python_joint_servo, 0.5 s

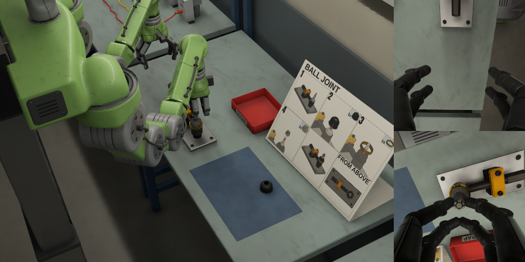R joints -48 32 13 64 124 143 96, 441 201 116, 0 0 -100, 23 97 0, 11, tips 19 -13 146, 18 14 146, -18 5 145, -18 -5 145. L joints 40 -10 76 50 69 -159 30, 413 472 180, 0 -1 -100, -100 0 0, 90, tips 18 53 146, 18 -53 146, -18 -53 146, -18 53 146. Torso joints 805. Base. Camera -70 -1061 1260, 27 69 -67, 90 -43 -8
right.servo_j([-0.836, 0.566, 0.232, 1.126, 2.163, 2.488, 1.667])
right.gripper.move(0.011)
right.move_thumb(0.019, -0.013, 0.146)
right.move_index(0.018, 0.014, 0.146)
right.move_middle(-0.018, 0.005, 0.145)
right.move_ring(-0.018, -0.005, 0.145)
left.servo_j([0.690, -0.174, 1.326, 0.881, 1.212, -2.767, 0.518])
left.gripper.move(0.090)
left.move_thumb(0.018, 0.053, 0.146)
left.move_index(0.018, -0.053, 0.146)
left.move_middle(-0.018, -0.053, 0.146)
left.move_ring(-0.018, 0.053, 0.146)
torso.move(0.805)
base.move(0.000, 0.000, 0.000)

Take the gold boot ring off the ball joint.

right.servo_j([-0.840, 0.572, 0.264, 1.071, 2.187, 2.456, 1.309])
right.gripper.move(0.000)
right.move_thumb(0.019, 0.001, 0.139)
right.move_index(0.018, -0.009, 0.134)
right.move_middle(-0.018, -0.017, 0.133)
right.move_ring(-0.018, 0.017, 0.133)
left.servo_j([0.689, -0.176, 1.328, 0.882, 1.211, -2.767, 0.519])
